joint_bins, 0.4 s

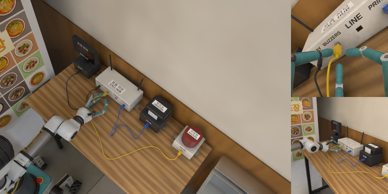R joints -15 -12 -1 108 -4 -20 154, 588 -194 42, 96 1 -29, -28 -30 -91, 28, tips 0 -21 200, 17 10 199, -18 10 199. Torso joints 436. Base. Camera -1 -660 1335, 48 17 -86, 49 -86 10

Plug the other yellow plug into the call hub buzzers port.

128 130 126 129 130 127 128 40 128 128 128 128 128 128 128 128 128 128 128 128 128
